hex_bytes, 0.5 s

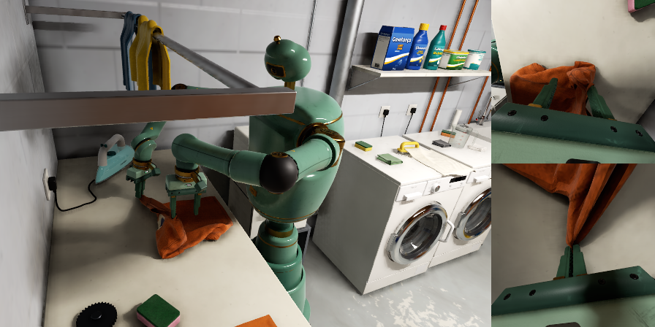R -358 712 1107, -11 99 -7, -41 -11 -91, 3. L -135 585 831, -4 100 -2, -92 -4 -38, 58. Base. Camera 1638, 4 44 90, 100 -9 0

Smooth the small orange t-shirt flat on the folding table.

800800800800800800FCB677AD3A0371881B7139F9800800800
